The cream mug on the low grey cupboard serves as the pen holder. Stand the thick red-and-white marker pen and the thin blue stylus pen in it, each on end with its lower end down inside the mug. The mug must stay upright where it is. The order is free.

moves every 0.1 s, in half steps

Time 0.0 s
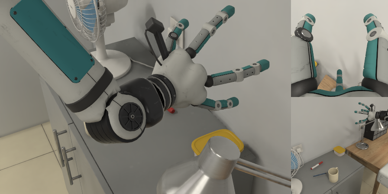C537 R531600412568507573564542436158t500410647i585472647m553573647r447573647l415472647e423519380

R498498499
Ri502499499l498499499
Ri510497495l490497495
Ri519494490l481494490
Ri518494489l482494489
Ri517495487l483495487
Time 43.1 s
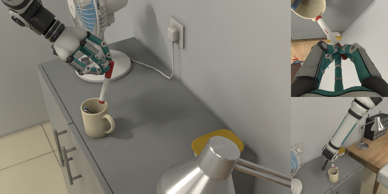C537 R467656493573568489568427502017t500488643i508499642m515513644r486512644l493499642e404531442

hold
hold
R493510496499500498500
R486526493
R482544492
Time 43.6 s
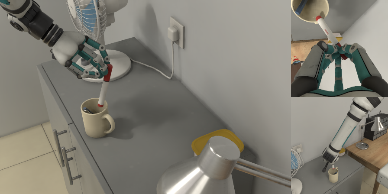C537 R465660492574567489567426502017t500488643i508499642m515513644r486512644l493499642e403533444

R482552492
R482556492
R483556492
R485550491500498500500
R487538491
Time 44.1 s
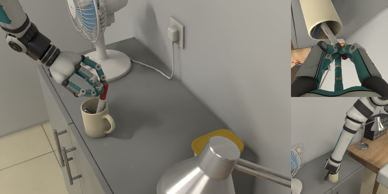C537 R461675491574567489567426503017t500488643i508499642m515513644r486512644l493499642e404541452

R490526492500500500500
R495516495i496500498r506498498l504500498
R497506497t500496500i502498500m496500498r503501499l498498500
Rt500487502i514494503m501507501r498508501l486494503
Rt500481503i521492504m505512502r495512503l478492504
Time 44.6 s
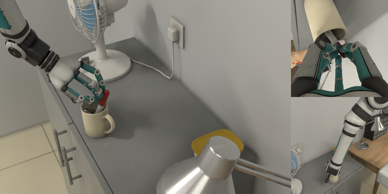C537 R460678490574567489567426502022t500483644i511497643m514515644r486514644l489497643e403544455

Rt500485503i519493504m505511503r495512503l480493504
Rl488496502
hold
Rt500499500
Ri501500500
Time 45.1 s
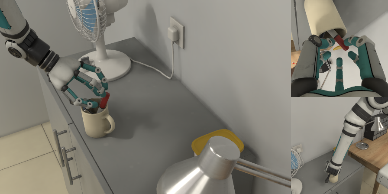C537 R460678490574567489567426502047t500468647i530490647m519525647r481526646l470490647e403544455

hold
hold
hold
R493486498
R485470500
